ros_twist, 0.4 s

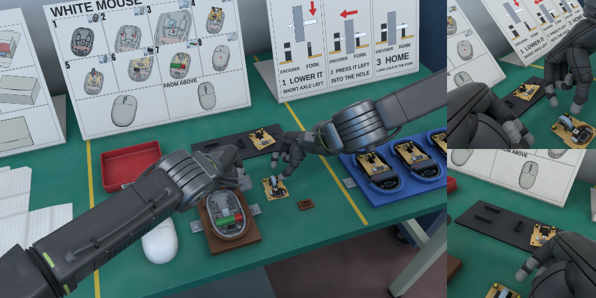R 475 -59 39, -4 48 -88, 97 -19 -15, 14, tips 13 21 104, 13 59 106, 6 37 62, -9 34 56, -18 33 50. L 474 27 63, -11 -40 -91, -84 53 -14, 0, tips 18 -37 68, 14 -40 105, 6 -36 63, -8 -34 55, -19 -33 50. Camera 123 236 596, 60 -30 -74, -47 -88 -3

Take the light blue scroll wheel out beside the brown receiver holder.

right_twist: {linear: {x: 0.000, y: 0.000, z: 0.000}, angular: {x: 0.00, y: 0.00, z: 0.00}}
right_gripper: {position: 0.015}
right_thumb: {thumb_x: 0.000, thumb_y: 0.000, thumb_z: 0.000}
right_index: {index_x: 0.000, index_y: 0.000, index_z: 0.000}
right_middle: {middle_x: 0.000, middle_y: 0.000, middle_z: 0.000}
right_ring: {ring_x: 0.000, ring_y: 0.000, ring_z: 0.000}
right_little: {little_x: 0.000, little_y: 0.000, little_z: 0.000}
left_twist: {linear: {x: 0.001, y: 0.001, z: 0.002}, angular: {x: 0.00, y: 0.00, z: 0.00}}
left_gripper: {position: 0.000}
left_thumb: {thumb_x: 0.000, thumb_y: 0.000, thumb_z: 0.000}
left_index: {index_x: 0.000, index_y: 0.000, index_z: 0.000}
left_middle: {middle_x: 0.000, middle_y: 0.000, middle_z: 0.000}
left_ring: {ring_x: 0.000, ring_y: 0.000, ring_z: 0.000}
left_little: {little_x: 0.000, little_y: 0.000, little_z: 0.000}
